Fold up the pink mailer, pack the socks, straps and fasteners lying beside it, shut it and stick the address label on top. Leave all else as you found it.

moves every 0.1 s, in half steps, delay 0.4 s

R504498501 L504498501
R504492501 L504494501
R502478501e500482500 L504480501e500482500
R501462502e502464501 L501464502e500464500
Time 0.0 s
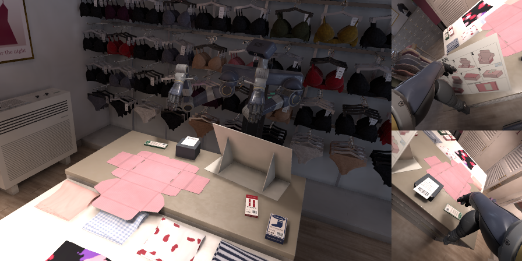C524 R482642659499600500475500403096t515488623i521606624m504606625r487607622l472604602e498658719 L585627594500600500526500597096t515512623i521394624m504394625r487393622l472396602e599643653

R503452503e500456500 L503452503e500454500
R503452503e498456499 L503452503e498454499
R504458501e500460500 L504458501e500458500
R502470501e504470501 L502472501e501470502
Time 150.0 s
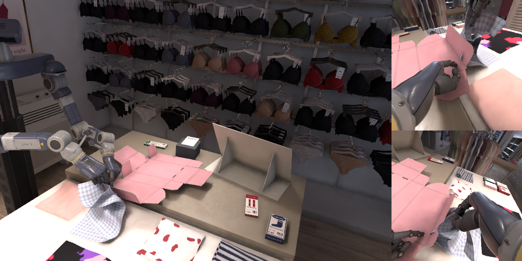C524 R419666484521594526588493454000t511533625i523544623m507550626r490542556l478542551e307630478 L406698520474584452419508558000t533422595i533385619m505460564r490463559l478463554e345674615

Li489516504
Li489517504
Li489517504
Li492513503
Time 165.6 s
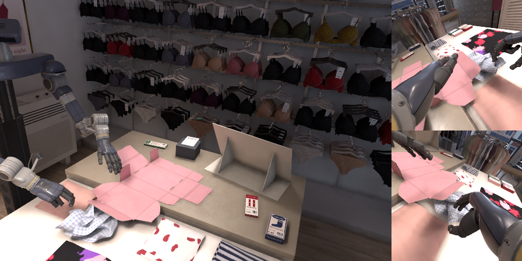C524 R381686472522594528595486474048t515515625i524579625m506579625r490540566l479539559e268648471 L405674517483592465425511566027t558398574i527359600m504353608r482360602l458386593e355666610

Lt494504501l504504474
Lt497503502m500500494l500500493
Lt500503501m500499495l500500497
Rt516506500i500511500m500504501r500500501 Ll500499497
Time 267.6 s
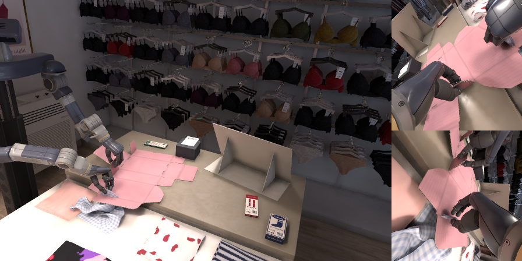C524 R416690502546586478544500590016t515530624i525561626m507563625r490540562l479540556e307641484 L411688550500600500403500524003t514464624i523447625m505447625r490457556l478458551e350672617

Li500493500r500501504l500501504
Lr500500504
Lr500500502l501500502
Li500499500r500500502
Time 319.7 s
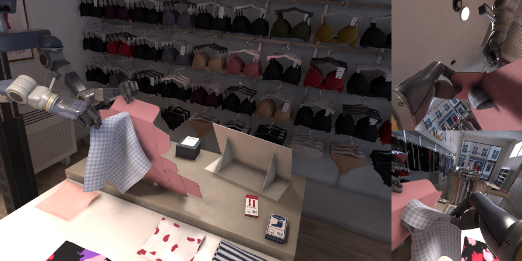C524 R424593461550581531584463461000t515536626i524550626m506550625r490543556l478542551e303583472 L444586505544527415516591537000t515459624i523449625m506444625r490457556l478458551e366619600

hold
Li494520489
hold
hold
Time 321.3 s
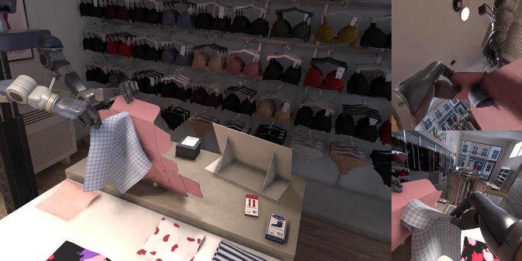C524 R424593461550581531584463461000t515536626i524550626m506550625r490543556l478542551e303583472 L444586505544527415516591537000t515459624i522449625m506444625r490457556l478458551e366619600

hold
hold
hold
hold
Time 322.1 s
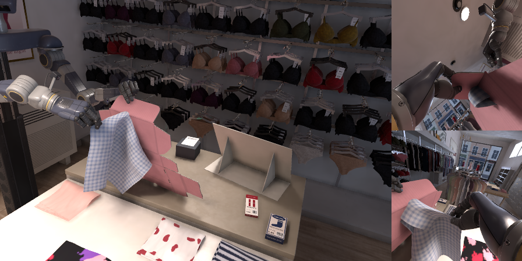C524 R424593461550581531584463461000t515536626i524550626m506550625r490543556l478542551e303583472 L444586505544527415516591537000t515459624i522449625m506444625r490457556l478458551e366619600

hold
hold
hold
hold
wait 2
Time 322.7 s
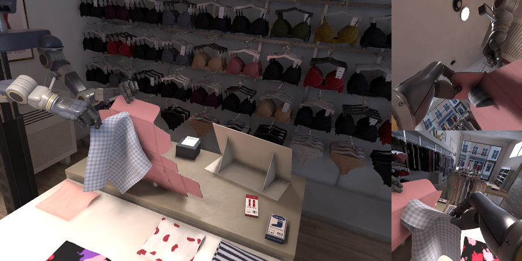C524 R424593461550581531584463461000t515536626i524550626m506550625r490543556l478542551e303583472 L444586505544527415516591537000t515459624i522449625m506444625r490457556l478458551e366619600

hold
hold
hold
hold
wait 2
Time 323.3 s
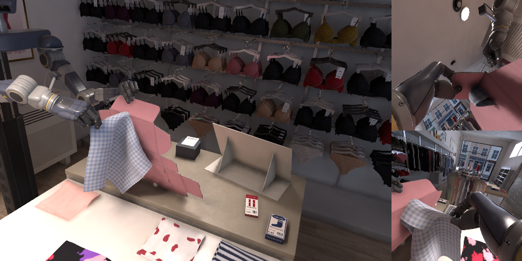C524 R424593461550581531584463461000t515536626i524550626m506550625r490543556l478542551e303583472 L444586505544527415516591537000t515459624i522449625m506444625r490457556l478458551e366619600

hold
hold
hold
Lt507474488
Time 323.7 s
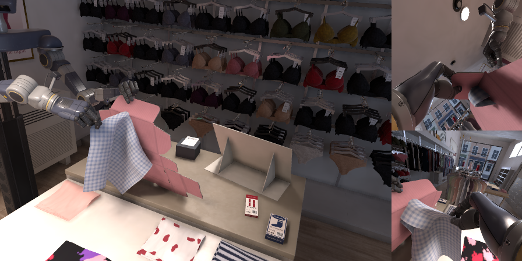C524 R424593461550581531584463461000t515536626i524550626m506550625r490543556l478542551e303583472 L444586505544527415516591537000t515459624i522449625m506444625r490457556l478458551e366619600

hold
hold
hold
hold
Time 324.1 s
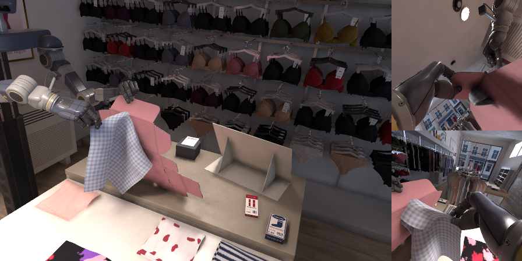C524 R424593461550581531584463461000t515536626i524550626m506550625r490543556l478542551e303583472 L444586505544527415516591537000t515459624i522449625m506444625r490457556l478458551e366619600

hold
hold
hold
hold
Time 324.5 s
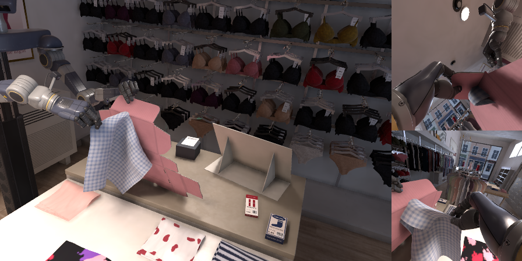C524 R424593461550581531584463461000t515536626i524550626m506550625r490543556l478542551e303583472 L444586505544527415516591537000t515459624i522449625m506444625r490457556l478458551e366619600

hold
hold
hold
hold
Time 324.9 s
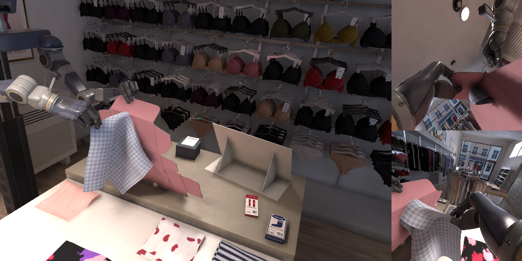C524 R424593461550581531584463461000t515536626i524550626m506550625r490543556l478542551e303583472 L444586505544527415516591537000t515459624i522449625m506444625r490457556l478458551e366619600

hold
hold
hold
hold
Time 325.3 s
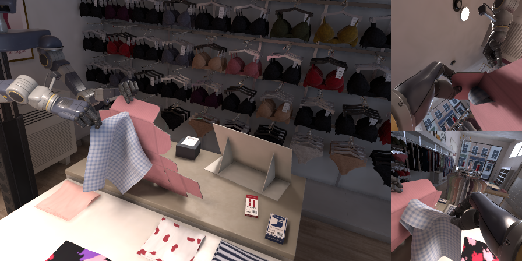C524 R424593461550581531584463461000t515536626i524550626m506550625r490543556l478542551e303583472 L444586505544527415516591537000t515459624i522449625m506444625r490457556l478458551e366619600

hold
Li497517492m499513493
hold
hold
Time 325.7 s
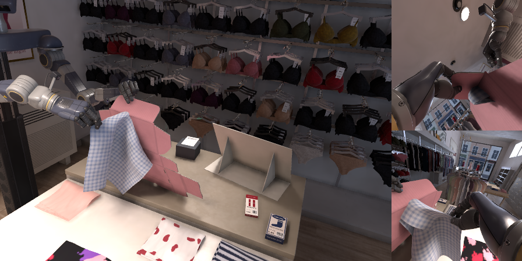C524 R424593461550581531584463461000t515536626i524550626m506550625r490543556l478542551e303583472 L444586505544527415516591537000t515459624i522449625m506444625r490457556l478458551e366619600

hold
hold
hold
hold
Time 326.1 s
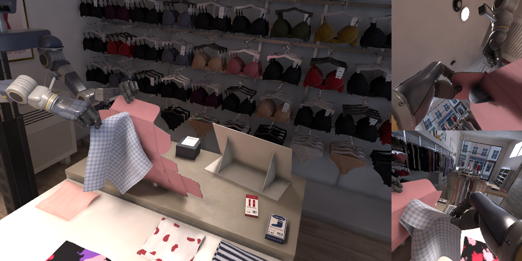C524 R424593461550581531584463461000t515536626i524550626m506550625r490543556l478542551e303583472 L444586505544527415516591537000t515459624i522449625m507444625r490457556l478458551e366619600

hold
hold
hold
hold
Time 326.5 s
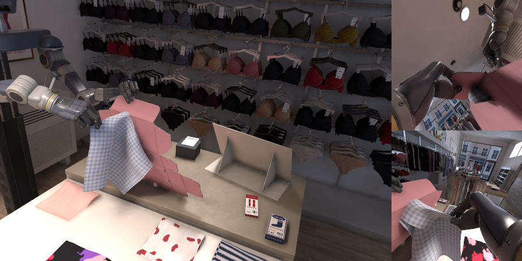C524 R424593461550581531584463461000t515536626i524551626m506549625r490543556l478542551e303583472 L444586505544527415516591537000t515459624i522449625m507444625r490457556l478458551e366619600

hold
hold
hold
hold
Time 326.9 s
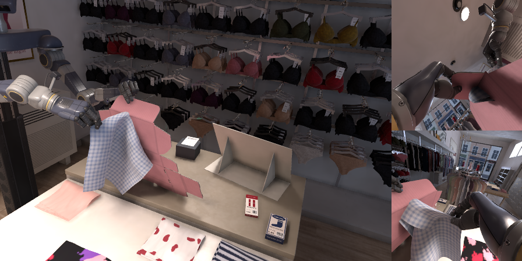C524 R424593461550581531584463461000t515536626i524551626m506550625r490543556l478542551e303583472 L443586505544527415516591537000t515459624i522449625m507444625r490457556l478458551e366619600

hold
hold
hold
hold
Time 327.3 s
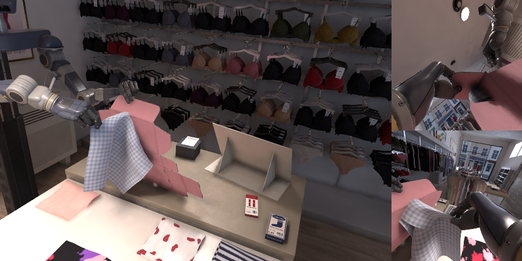C524 R424593461550581531584463461000t515536626i524551626m506549625r490543556l478542551e303583472 L444586505544527415516591537000t515459624i522449625m507444625r490457556l478458551e366619600

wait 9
R496492501 L496498505508498494500
R497486503 L489498501518498489500
R498484506 L489496501523498486500
R498484508 L490498499525496487500t506475488
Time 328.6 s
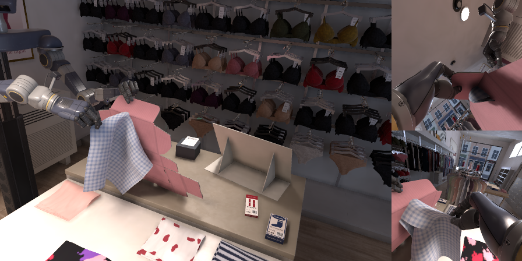C524 R424593461550581531584463461000t515536626i524551626m506549625r490543556l478542551e303583472 L444586505544527415516591537000t515459624i522449625m507444625r490457556l478458551e366619600

R498486508 L490498499525496487500e521484519
R498484506 L487500496525498487500e521482519
R494476500 L477504487525498487500
R487466494 L464510474527496485500
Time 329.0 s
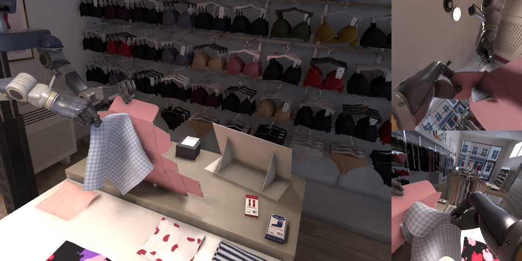C524 R424591462550581531584463461000t515536626i523550626m506550625r490543556l478542551e303581472 L442586504547533418522585547000t515459624i522448625m507444625r490457556l478458551e368618602

R483462493 L456510466530496484500
R483464493 L456510466530496484500m499510495
R487482496 L458518466525496487500
R490500497 L462524467522496490500
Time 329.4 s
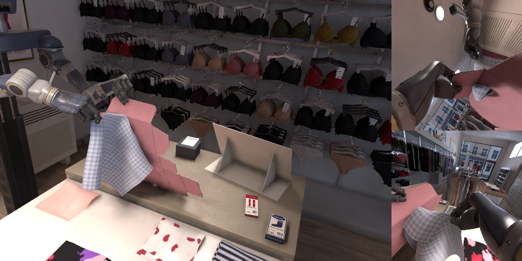C524 R424588462550581531584463461000t515536626i523550626m506550625r490543556l478542551e303580472 L439587502553543426529573563000t515459624i522448626m506445624r490457556l478458551e372615606

R492508498 L462530466522496490500
R493508496 L460530465520496489500
R490506497 L457530468520496489500
R490506499 L455530468522498490500
